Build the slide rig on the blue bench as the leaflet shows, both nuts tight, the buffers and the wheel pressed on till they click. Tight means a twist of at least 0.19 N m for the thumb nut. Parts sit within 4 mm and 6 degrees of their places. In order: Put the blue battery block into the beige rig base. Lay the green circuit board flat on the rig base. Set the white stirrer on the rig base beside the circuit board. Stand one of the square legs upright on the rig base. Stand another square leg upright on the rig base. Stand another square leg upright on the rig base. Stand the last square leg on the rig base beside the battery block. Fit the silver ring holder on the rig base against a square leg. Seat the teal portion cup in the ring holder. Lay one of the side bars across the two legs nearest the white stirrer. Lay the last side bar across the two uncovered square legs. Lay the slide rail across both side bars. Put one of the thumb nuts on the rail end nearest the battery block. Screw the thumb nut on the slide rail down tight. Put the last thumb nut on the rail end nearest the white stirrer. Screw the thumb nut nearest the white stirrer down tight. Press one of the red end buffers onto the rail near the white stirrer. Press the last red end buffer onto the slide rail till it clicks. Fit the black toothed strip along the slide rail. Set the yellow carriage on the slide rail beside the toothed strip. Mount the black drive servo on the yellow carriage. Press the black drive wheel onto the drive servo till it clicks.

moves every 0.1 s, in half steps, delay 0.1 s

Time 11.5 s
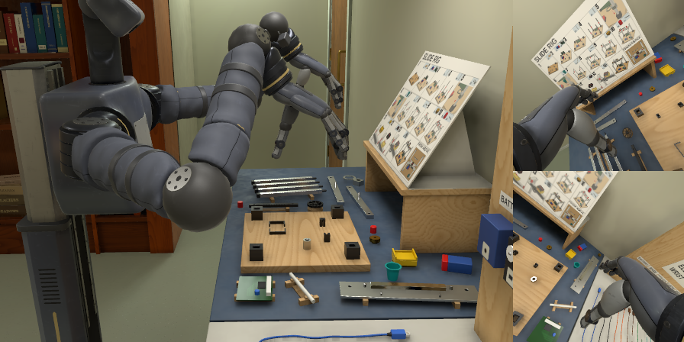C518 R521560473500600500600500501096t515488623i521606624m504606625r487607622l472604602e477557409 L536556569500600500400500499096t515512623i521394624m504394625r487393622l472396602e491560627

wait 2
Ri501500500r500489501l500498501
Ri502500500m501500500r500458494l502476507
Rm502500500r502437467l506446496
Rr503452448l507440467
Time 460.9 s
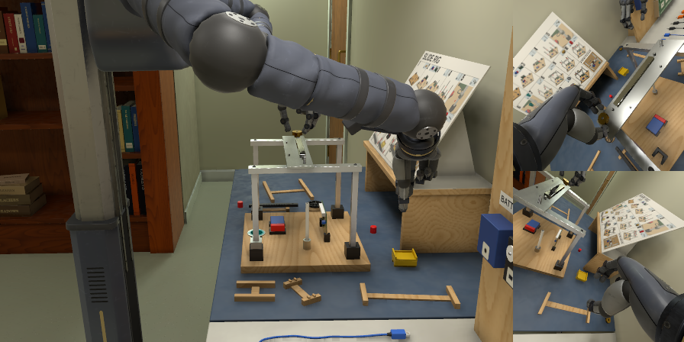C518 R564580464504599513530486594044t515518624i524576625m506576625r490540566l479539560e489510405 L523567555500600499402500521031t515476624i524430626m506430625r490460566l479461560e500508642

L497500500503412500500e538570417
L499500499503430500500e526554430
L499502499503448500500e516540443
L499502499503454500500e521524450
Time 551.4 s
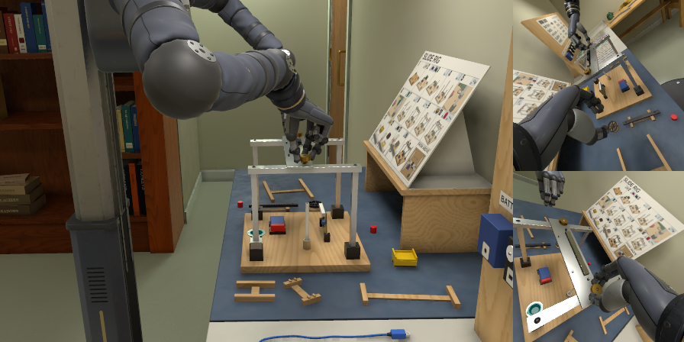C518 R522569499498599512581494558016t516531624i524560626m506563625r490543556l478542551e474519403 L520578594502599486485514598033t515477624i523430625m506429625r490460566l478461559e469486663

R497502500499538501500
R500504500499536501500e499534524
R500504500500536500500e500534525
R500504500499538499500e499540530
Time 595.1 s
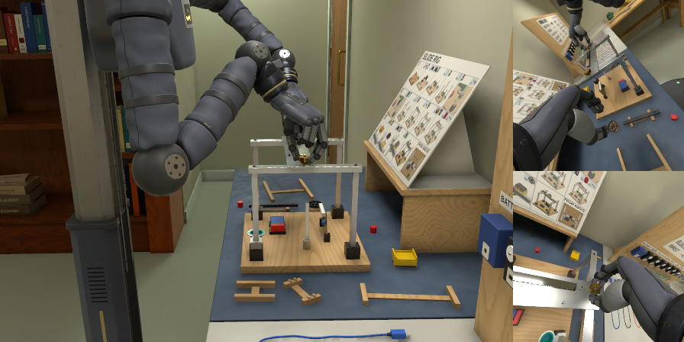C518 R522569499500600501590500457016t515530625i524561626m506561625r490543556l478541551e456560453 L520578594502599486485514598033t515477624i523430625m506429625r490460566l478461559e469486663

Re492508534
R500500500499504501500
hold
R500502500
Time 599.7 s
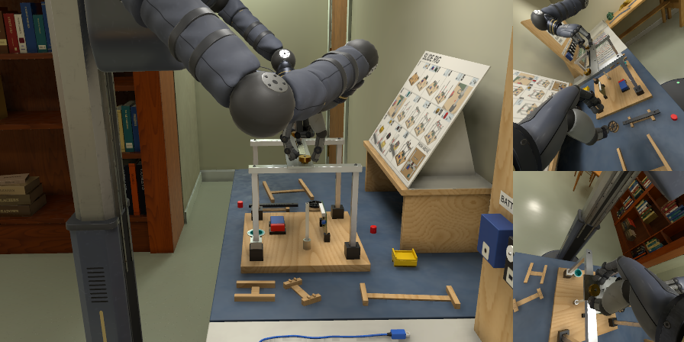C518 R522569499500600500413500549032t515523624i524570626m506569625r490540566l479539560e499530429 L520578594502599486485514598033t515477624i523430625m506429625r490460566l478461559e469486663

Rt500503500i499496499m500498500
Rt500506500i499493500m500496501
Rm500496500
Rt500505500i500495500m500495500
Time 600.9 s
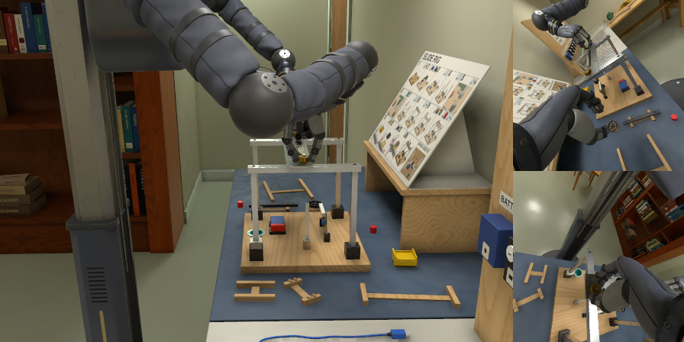C518 R522570499500600500413500549017t515531624i524562625m506563625r490540563l479539557e499530429 L520578594502599486485514598033t515477624i523430625m506429625r490460566l478461559e469486663

Rr500500497
Rr500500497l500500498
Rr500500497l500500498
hold
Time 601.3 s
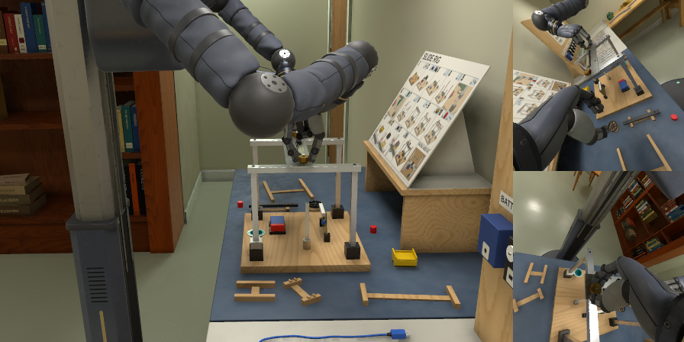C518 R522570499500600500413500549017t515530624i524561625m506563625r490540559l479539554e499530429 L520578594502599486485514598033t515477624i523430625m506429625r490460566l478461559e469486663

hold
R500498500r499501498l500501499
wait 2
R501498499500514500500i498493498r500502499l500501499
R501498499500530500500
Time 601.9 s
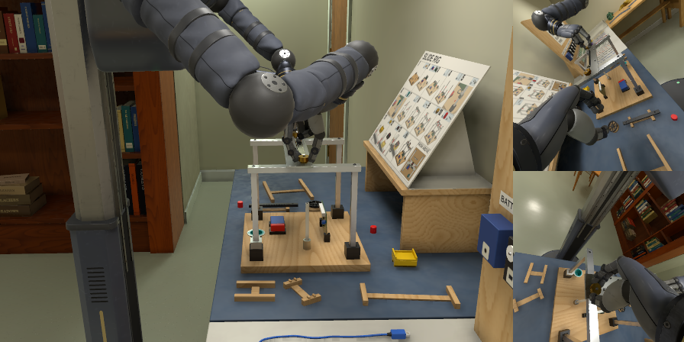C518 R522569499500600500414500550017t515530624i524561625m507563625r490541557l479541552e499530428 L520578594502599486485514598033t515477624i523430625m506429625r490460566l478461559e469486663

R499498499500548500500
R499498499501562499500
R499500499501568499500
R499500499500570500500t503512497
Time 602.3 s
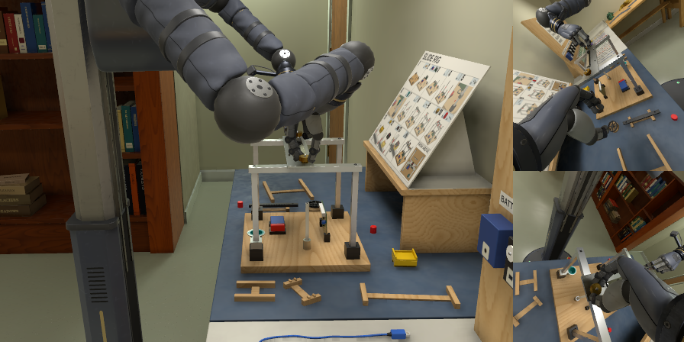C518 R522569499500600500440500580017t514530624i524561625m507563625r490543556l478542551e490531421 L520578594502599486485514598033t515477624i523430625m506429625r490460566l478461559e469486663

R500500500500570500500
R500500500500568500500
R500498500500568500500
R499498501501568499500
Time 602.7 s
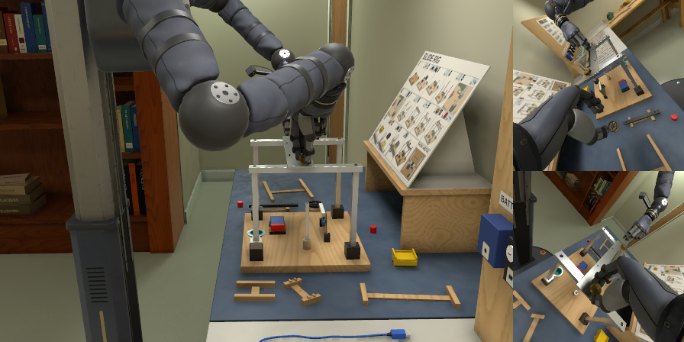C518 R522569499500600499487501599017t515530624i524561625m507563625r490543556l478542551e479531414 L520578594502599486485514598033t515477624i523430625m506429625r490460566l478461559e469486663

R499498501501570499500
R499498499500570500500
R499498499500568500500
R500498500500568500500
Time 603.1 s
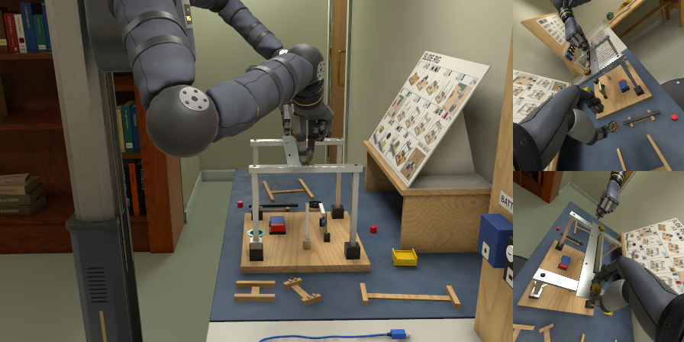C518 R522569499500600500539500592017t515530624i524561625m507563625r490543556l478542551e470533411 L520578594502599486485514598033t515477624i523430625m506429625r490460566l478461559e469486663

R499500501500570500500
R500500500500570500500
R499498499499570499500e464556554
R500498500497570500500
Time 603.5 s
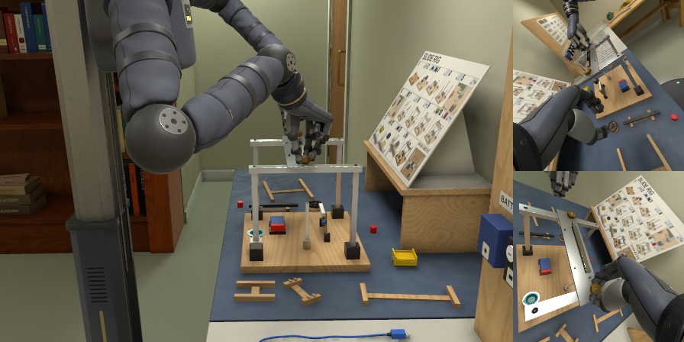C518 R522569499500600500580500561017t515530624i524561625m507563625r490543556l478542551e462543419 L520578594502599486485514598033t515477624i523430625m506429625r490460566l478461559e469486663

R499498501499568501500
R499500501499568501500
R499500501497570500500
R499500501497570500500
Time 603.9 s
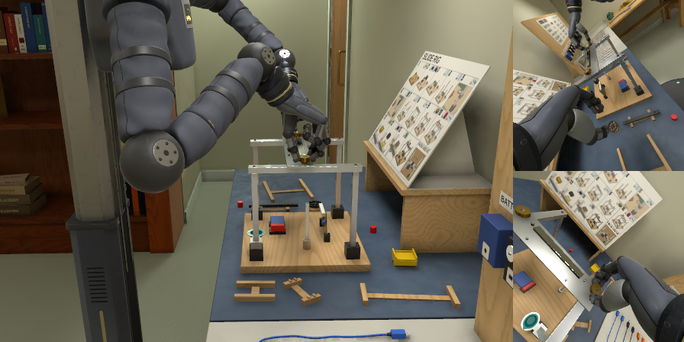C518 R522569499500600500599500513017t515530624i524561625m507563625r490543556l478542551e457554436 L520578594502599486485514598033t515477624i523430625m506429625r490460566l478461559e469486663

R499500501499568501500
R499500501499566501500
R500500503499554501500e496522582
R501500501499540501500e490516571
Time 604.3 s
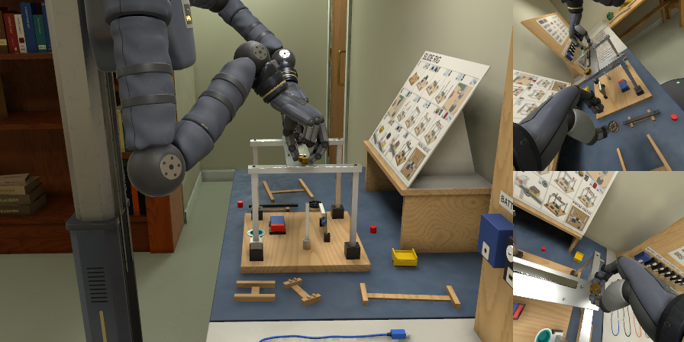C518 R522569499500600501593500463017t515530624i524561625m507563625r490543556l478542551e455561454 L520578594502599486485514598033t515477624i523430625m506429625r490460566l478461559e469486663

R500498500497520500500e492508543
R497498500499506499500
R499500499500500500500
hold
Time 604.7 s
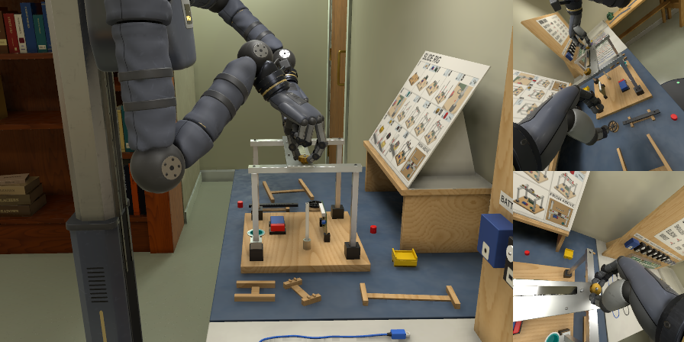C518 R522569499500600500587500451017t515530624i524561625m507563625r490543556l478542551e453562459 L520578594502599486485514598033t515477624i523430625m506429625r490460566l478461559e469486663

R500498500
hold
Rt502510497i499495498m500496498
Rt501504499i500498499m500498499
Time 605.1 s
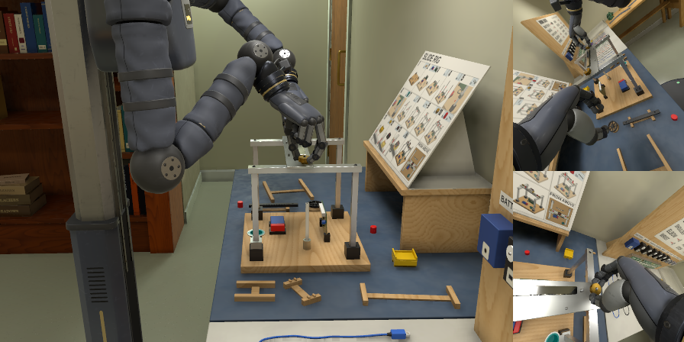C518 R522569499500600500587500451017t515530624i524561625m507563625r490543556l478542551e454562459 L520578594502599486485514598033t515477624i523430625m506429625r490460566l478461559e469486663

Rt500499500i500501500m500501500
Rt500498500i500502500m500502500
Rt500497500i500503500m500503500
R500500500t500496500i500504500m500504500
Rt500496500i500506500m500505500r500498503l501498502
Rm500503500r500498506l500498505
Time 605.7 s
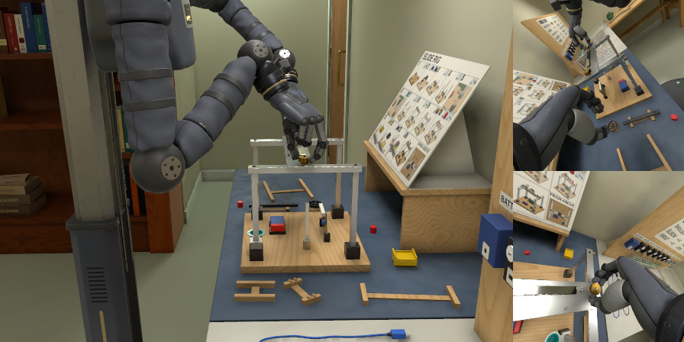C518 R522569499500600500587500451026t515525625i524566625m507567625r490543556l478541551e454562460 L520578594502599486485514598033t515477624i523430625m506429625r490460566l478461559e469486663

Rr500498506l500499504
Rr500500502l500499503
Rr500500502l500500502
R500494500r500500502
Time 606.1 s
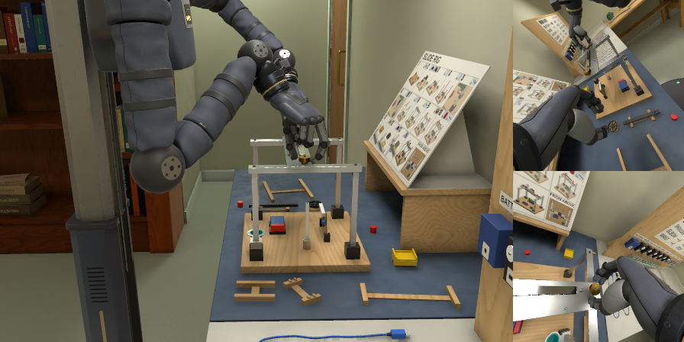C518 R522569499500600500587500451031t515524625i524570625m507570625r490540562l478539556e454562460 L520578594502599486485514598033t515477624i523430625m506429625r490460566l478461559e469486663

R500488500500498500500r500499503l501500502
R501488499500484500500r500500502l501499502
R500496497500462500500r500500502l500500502
R500500497500438500500
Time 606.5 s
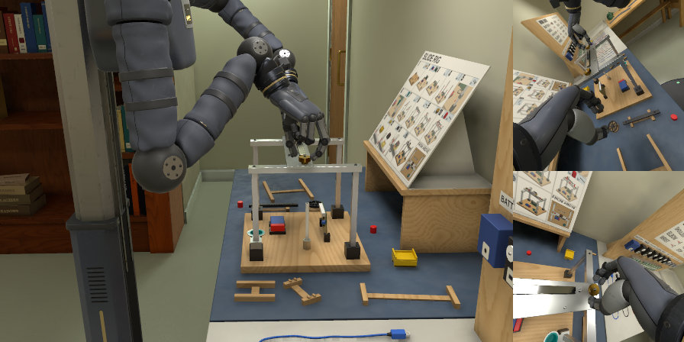C518 R522567499500600500591500459031t515524625i524570625m507570625r490540565l479539558e454561456 L520578594502599486485514598033t515477624i523430625m506429625r490460566l478461559e469486663

R499500499500418500500l500500501
R499500499500410500500e511460385
R500500500501408501500e521448384
R501498501501408501500e528438391
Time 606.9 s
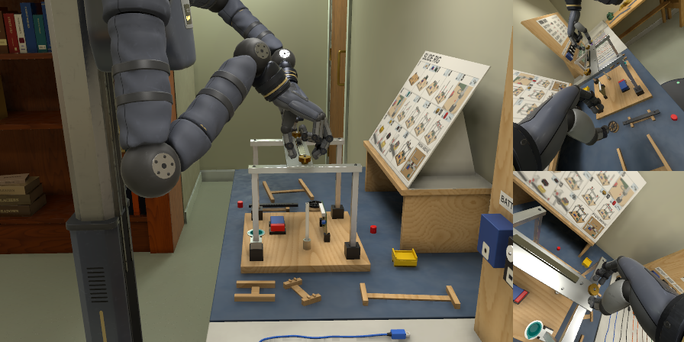C518 R522568499500600499598501519031t515524625i524570625m507570625r490540566l479539560e457553433 L520578594502599486485514598033t515477624i523430625m506429625r490460566l478461559e469486663

R500498503503408500500e534432402
R500500500503406500500e541432417
R500500497503408500500e547438437
R500500497503408500500e553448460
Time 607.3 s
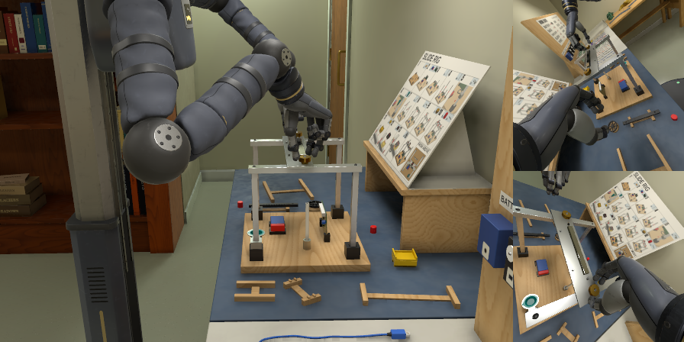C518 R522568500500600499569501572031t515524625i524570625m507570625r490540566l479539560e463542419 L520578594502599486485514598033t515477624i523430625m506429625r490460566l478461559e469486663

R500500500501408501500e558460481
R501498501501408501500e562474502
R501498501501408501500e565486519
R501500501501406501500e570494532
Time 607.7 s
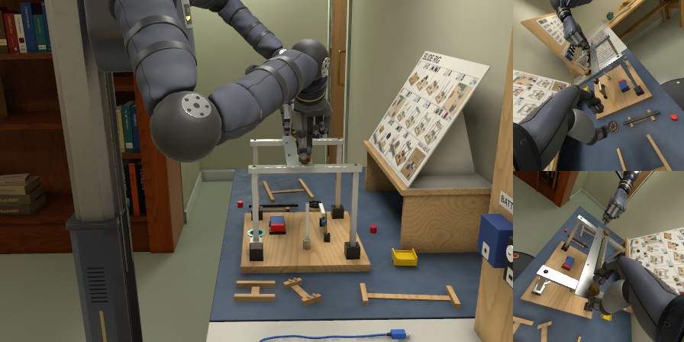C518 R522568499501600499499501600031t515524625i524570625m507570625r490540566l479539560e479533415 L520578594502599486485514598033t515477624i523430625m506429625r490460566l478461559e469486663

R503500500501406501500e571496541
R501500499500408500500
R499498499500410500500
R499498499499424501500
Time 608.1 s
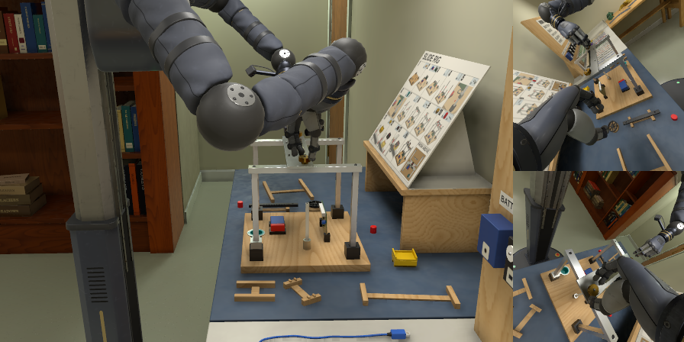C518 R522568499501600500435500576031t515524625i524570625m507570625r490540566l479539560e494532425 L520578594502599486485514598033t515477624i523430625m506429625r490460566l478461559e469486663

R501500499499446501500e544486529
R500506500499470501500e528484511
R501510499e514488500
R500510497e503494497
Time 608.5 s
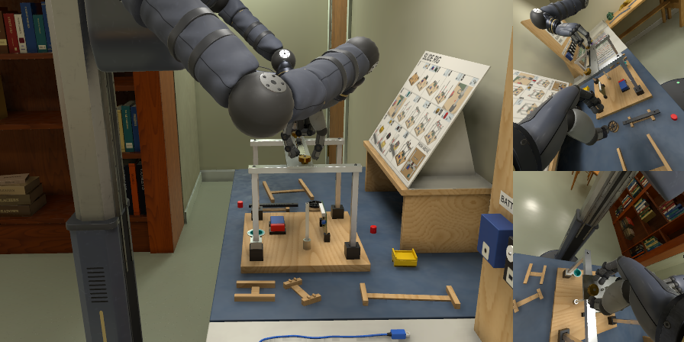C518 R522568499500600500413500549031t515524625i524570625m507570625r490540566l479539560e500530428 L520578594502599486485514598033t515477624i523430625m506429625r490460566l478461559e469486663

R499506499
hold
R499502501
Rt500504500i500496500m500497500
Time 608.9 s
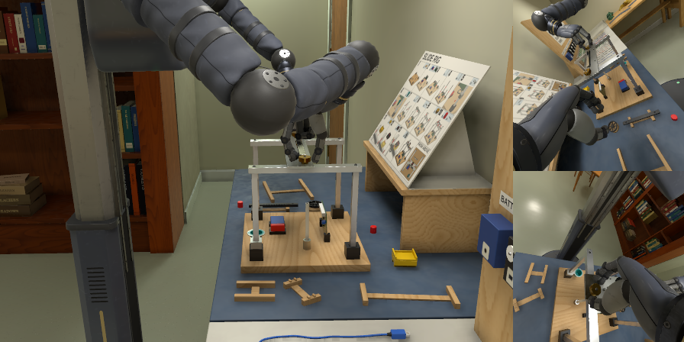C518 R522569499500600500413500549031t515524625i524570625m507570625r490540566l479539560e500529428 L520578594502599486485514598033t515477624i523430625m506429625r490460566l478461559e469486663

Rt500506500i500495500m500495500
Ri500495500m500495500
Rt500505500i500495500m500495500
Rt500505500i500495500m500495500
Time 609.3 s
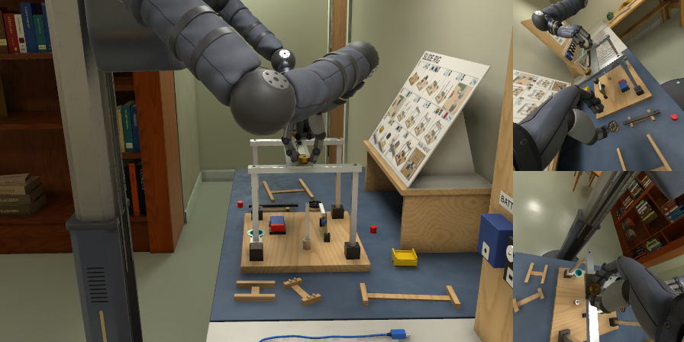C518 R522570499500600500413500549021t515529625i524565625m507565625r490540566l479539560e500529428 L520578594502599486485514598033t515477624i523430625m506429625r490460566l478461559e469486663

Rt500500499i500494500m500499500
Rt500504498i499498499m500498499
Rt501510497i499498498m499497498r500501498l500501499
Rt501513497i499498498m499496498r500500497l501500497
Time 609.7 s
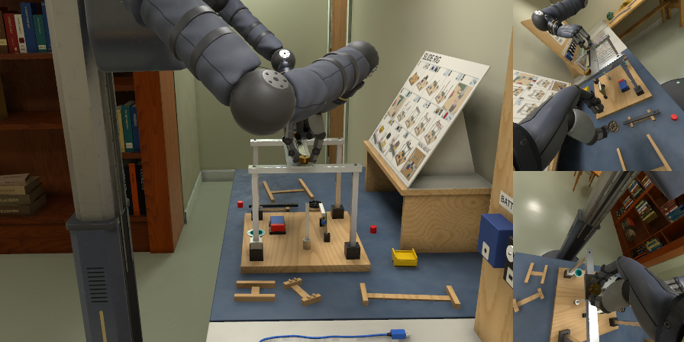C518 R522570499500600500413500549019t515528624i524562626m507563625r490540566l479539560e500529428 L520578594502599486485514598033t515477624i523430625m506429625r490460566l478461559e469486663

Rt501511498i499496499r500500497l501500497
Rr500500497l501500497
Rm500495498r500500497
Rr500500497l500500498
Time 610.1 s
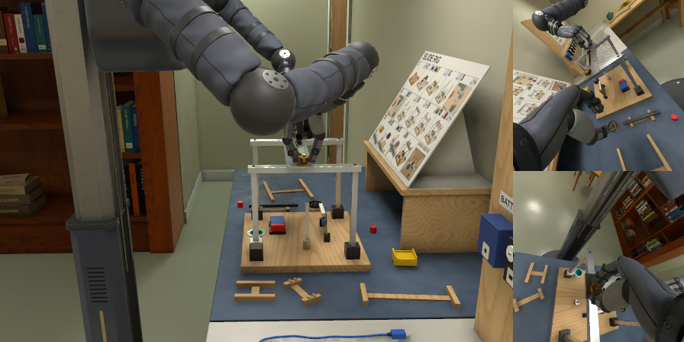C518 R522570499500600500413500549017t514531624i524563625m506563625r490540562l479539556e500529428 L520578594502599486485514598033t515477624i523430625m506429625r490460566l478461559e469486663

hold
R501498499500512500500r500501497l500500498
R501498499500528500500
R500498500501548499500r500501498l500501498
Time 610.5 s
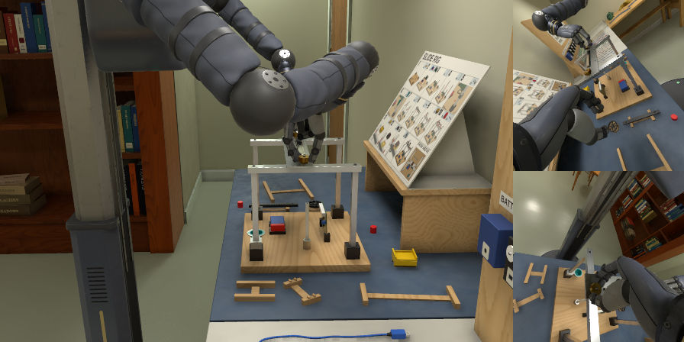C518 R522570499500600500416500555017t514530624i524562625m506563625r490541559l479539554e498529426 L520578594502599486485514598033t515477624i523430625m506429625r490460566l478461559e469486663

R500498500501562499500
R499498499500568500500i499495498r499501499
R499498499500568500500t502511497m500494498r499501499l500501499
R500498500500568500500t502512497i499494499
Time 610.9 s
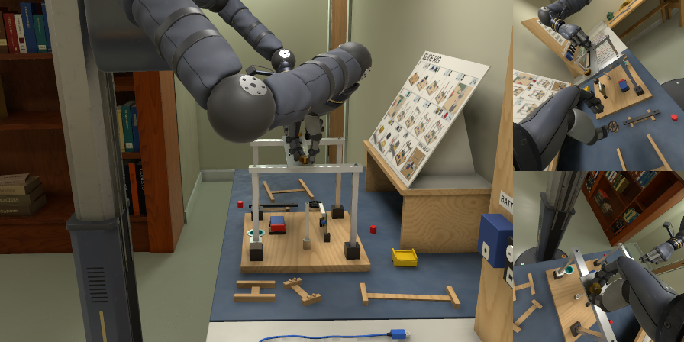C518 R522569499500600500450500586017t514530624i523562625m506563625r490542557l479540552e488530418 L520578594502599486485514598033t515477624i523430625m506429625r490460566l478461559e469486663

R500498500500568500500t502513496i499494498r500501499l500501499
R499498501501570499500
R499500501501570499500m500493497r500501499
R499498499500568500500
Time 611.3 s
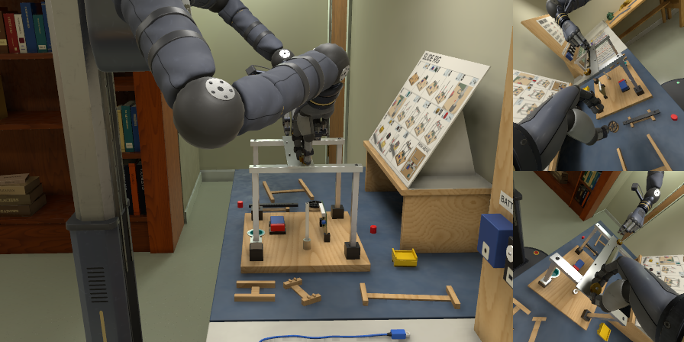C518 R522570499500600500500500600017t514531624i523562625m506563625r490543556l478542551e478530412 L520578594502599486485514598033t515477624i523430625m506429625r490460566l478461559e469486663

R499496499500568500500
R500498500500570500500
R499500501500570500500
R499498501500568500500
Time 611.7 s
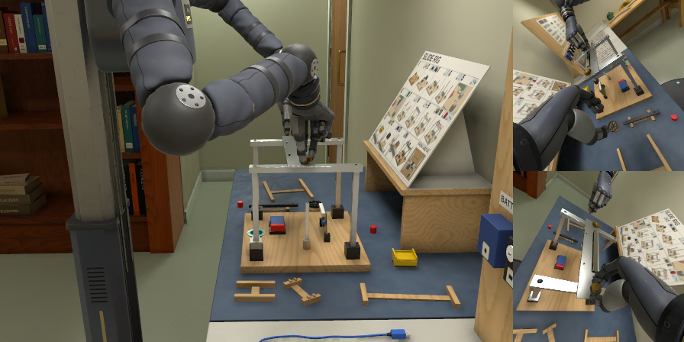C518 R522569499500600500549500587017t514531624i524562625m506563625r490543556l478542551e469533411 L520578594502599486485514598033t515477624i523430625m506429625r490460566l478461559e469486663

R500498500500568500500
R500498500499570499500
R500498500497570500500
R499500501499570501500
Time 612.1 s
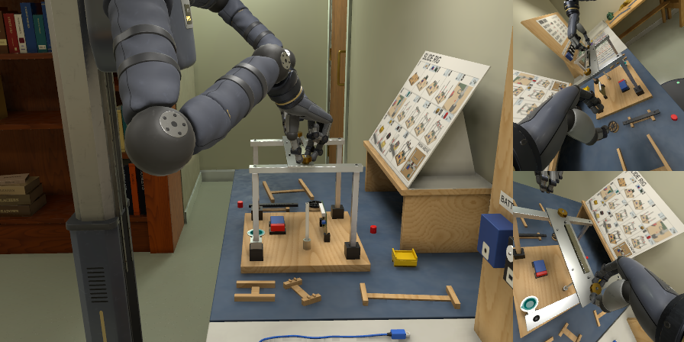C518 R522569499500600500586500551017t514531624i524562625m506563625r490543556l478542551e462544420 L520578594502599486485514598033t515477624i523430625m506429625r490460566l478461559e469486663

R499500501499570501500
R499500501497570500500
R499500501497568500500
R499500501499568501500
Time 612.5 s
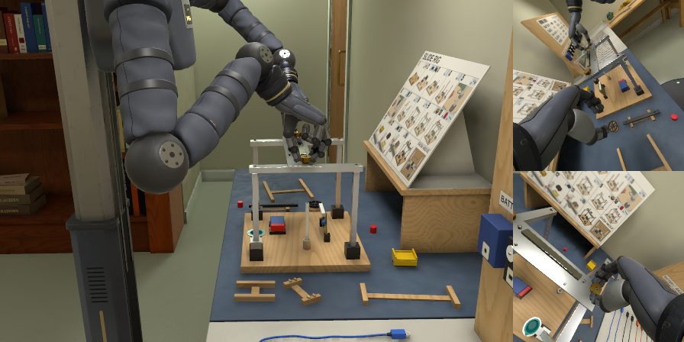C518 R522569499500600500600500507017t514531624i524562625m506563625r490543556l478542551e459553433 L520578594502599486485514598033t515477624i523430625m506429625r490460566l478461559e469486663

R497500503499568501500
R497498503499556501500e491526586
R499498501497540500500e484520577
R500500500497522500500e489510548
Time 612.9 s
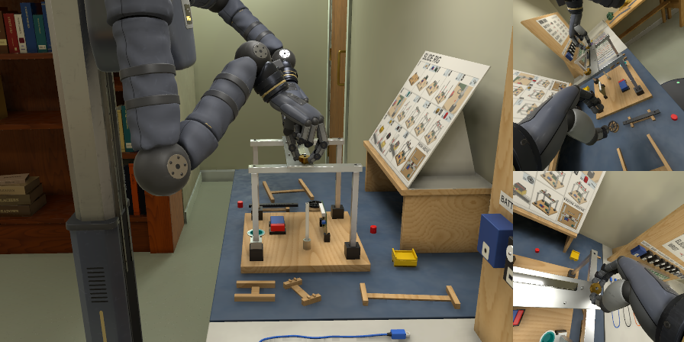C518 R522569499500600501590500457017t514531624i524562625m506563625r490543556l478542551e456561456 L520578594502599486485514598033t515477624i523430625m506429625r490460566l478461559e469486663

R499500501499508501500
hold
hold
hold
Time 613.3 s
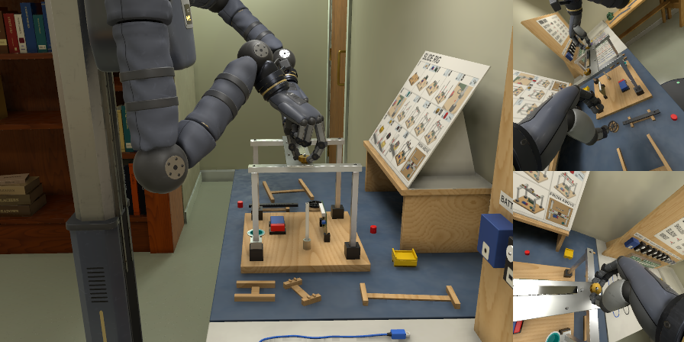C518 R522569499500600500587500451017t514531624i524562625m506563625r490543556l478542551e455561458 L520578594502599486485514598033t515477624i523430625m506429625r490460566l478461559e469486663

R500500500
hold
R500500500
R499502499
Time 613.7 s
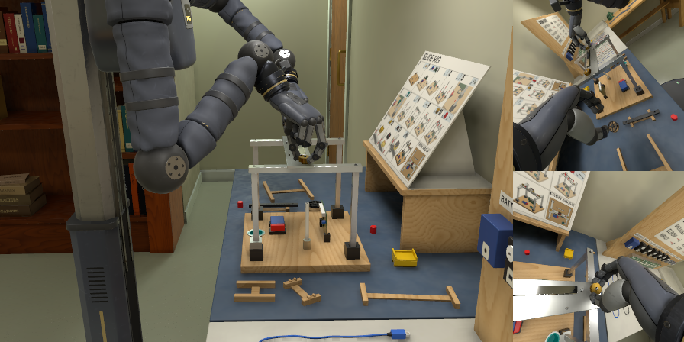C518 R522569499500600500587500451017t514531624i524562625m506563625r490543556l478542551e455561458 L520578594502599486485514598033t515477624i523430625m506429625r490460566l478461559e469486663

hold
R501502499
hold
hold
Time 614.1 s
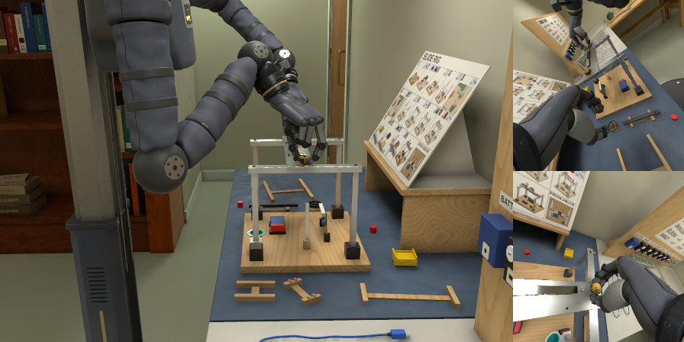C518 R522570499500600500587500451017t514531624i524562625m506563625r490543556l478542551e455561458 L520578594502599486485514598033t515477624i523430625m506429625r490460566l478461559e469486663

hold
Rt501506498i500497499m500497499
Rt500501500i500500501m500499500
Rt500499500i500502500m500502500
Rt500498500i500503500m500503500
Rt500497500i500504500m500504500
Rt500495500i500505500m500505500r500499502l500499501
Rt501496500r500497503l501497503
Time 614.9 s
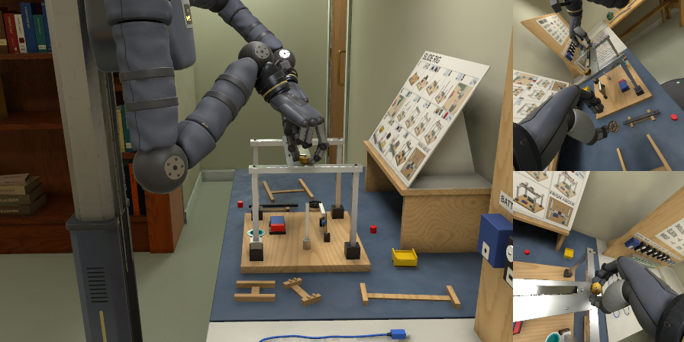C518 R522570499499600500587500451024t514527624i524566625m506567625r490543556l478542551e455561458 L520578594502599486485514598033t515477624i523430625m506429625r490460566l478461559e469486663

Rr500498506l501498505
Ri500501500r500499504
Rl500500502
R500498500r500500502l500500503
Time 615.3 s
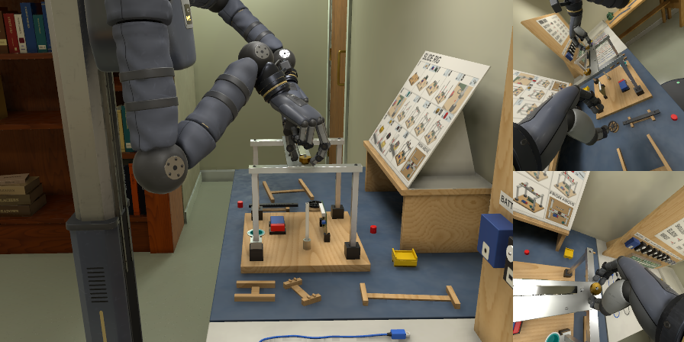C518 R522570499500600500587500451030t515524624i524569625m506570625r490540561l479539556e455561458 L520578594502599486485514598033t515477624i523430625m506429625r490460566l478461559e469486663

R499494499l500500504
R499492499500490500500r500500502l500500502
R499496499500476500500r500500502l500500501e483498486
R499500499500456500500r500500502e474496469
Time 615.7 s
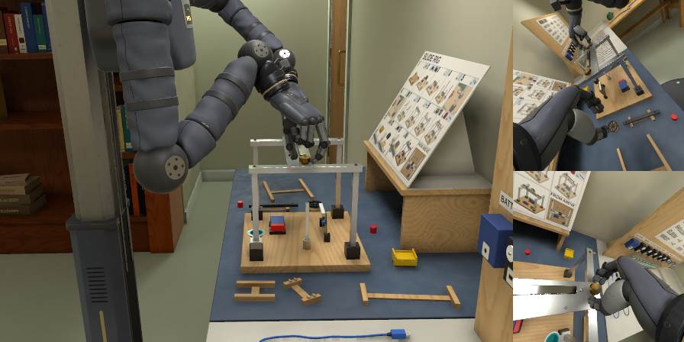C518 R522569499500600500590500456031t515524624i524569625m506570625r490540564l478539559e454561456 L520578594502599486485514598033t515477624i523430625m506429625r490460566l478461559e469486663

R497500500500436500500r500500502
R499500499500426500500
R501500499503422500500
R501500499503420500500
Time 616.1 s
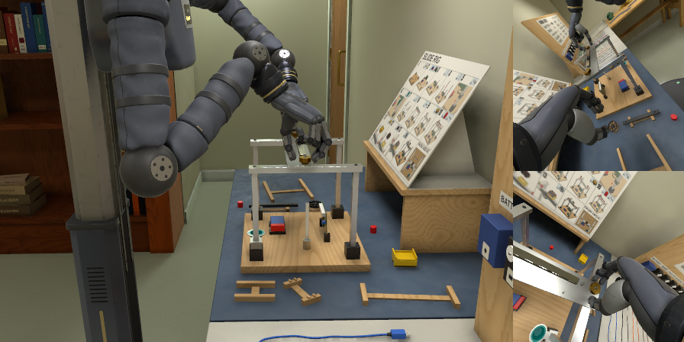C518 R522569499499600499600501502031t515524624i524569625m506570625r490540566l478539559e453556440 L520578594502599486485514598033t515477624i523430625m506429625r490460566l478461559e469486663

R500500500501422499500
R500500500501432499500
R500500500501446501500
R499500501501466501500
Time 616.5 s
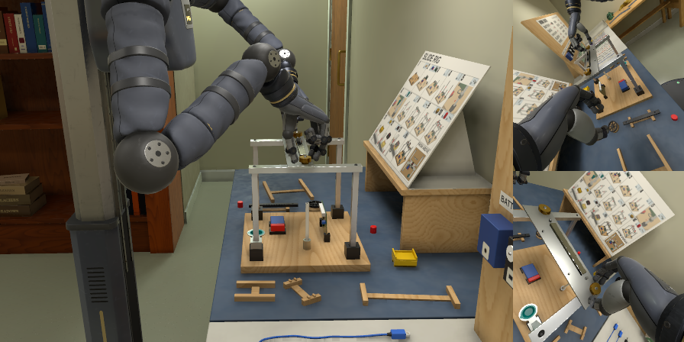C518 R522569499500600499584500554031t515524624i524569625m506570625r490540566l478539559e458547424 L520578594502599486485514598033t515477624i523430625m506429625r490460566l478461559e469486663

R500502500501486501500
hold
R499504499500500500500
hold
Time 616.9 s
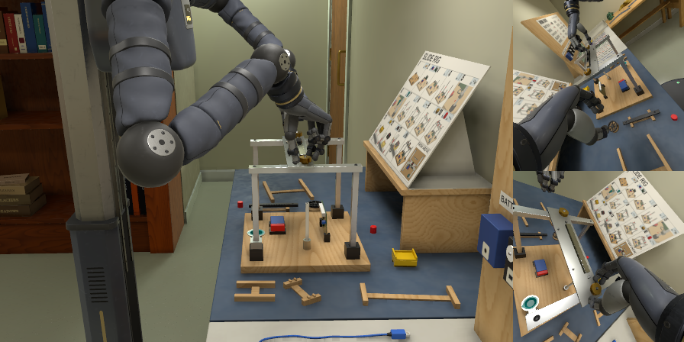C518 R522570499500600500578501562031t515524624i524569625m506570625r490540566l478539559e459545422 L520578594502599486485514598033t515477624i523430625m506429625r490460566l478461559e469486663

Rt500505500i500496500m500496500
hold
Ri500496500m500496500
Rt500504500i500496500m500496500
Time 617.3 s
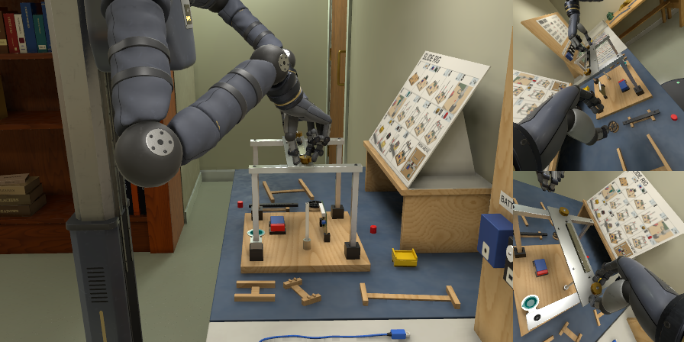C518 R522570499500600499578501562023t515528624i524566625m506566625r490540566l478539559e459545422 L520578594502599486485514598033t515477624i523430625m506429625r490460566l478461559e469486663

Rt500504500i500496500m500496500
Rt500499500i500495500m501500500
Rt500503499i499499499m500499499
Rt501511497i499497499m500495498r500500498l501500499
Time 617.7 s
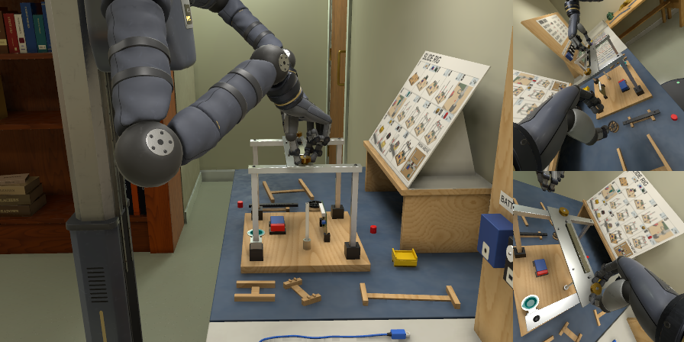C518 R522570499500600499578501562020t515528624i524562625m507565625r490540566l478539559e459545422 L520578594502599486485514598033t515477624i523430625m506429625r490460566l478461559e469486663

Rt501515496i499496498m499494498r500500497l501500497
Rt501513496i499495498r500500497
Ri499494499m500493498r500500497l501500497
Rt503518494i499490497m500490496r500500497
